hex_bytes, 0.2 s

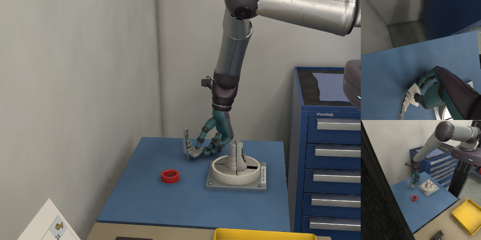R 48 663 1409, -65 67 -37, 58 75 32, 17, tips 16 31 124, 23 63 125, 7 62 125, -10 41 61, -22 40 57. Base. Camera 690, -1 37 93, 100 3 0

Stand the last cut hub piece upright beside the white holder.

80184378F800800800CCE7F37F87FF80580E80080481980880E7F381E7FB80280F800800800
